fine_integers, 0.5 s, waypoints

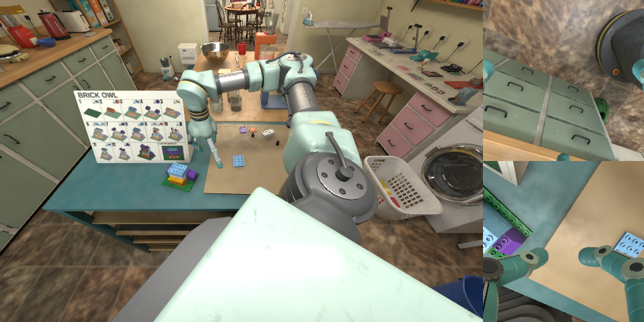R 433 -338 983, 0 0 -100, -79 -61 0, 94, tips 0 -26 147, 23 13 146, -98 57 126. L 358 428 1095, 0 0 -100, 0 -100 0, 142, tips 0 82 147, 71 -41 147, -71 -41 147. Base. Head -54 50. Camera 70 -62 1433, 38 -52 -77, -81 -59 0
43317,-33769,98264,-28144,13890,4,9424,0,-2611,14671,2288,1287,14639,-9782,5659,12649,35848,42825,109513,31405,7,-34,14210,0,8200,14657,7109,-4106,14653,-7109,-4103,14653,0,0,0,-9408,8735

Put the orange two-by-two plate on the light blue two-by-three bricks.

41747,-44666,97359,-22541,21855,-18,9426,0,-2630,14688,2303,1284,14634,-9776,5595,12650,35849,42822,109512,31400,7,-36,14210,0,8202,14656,7109,-4106,14653,-7109,-4104,14653,0,0,-2,-9406,8735
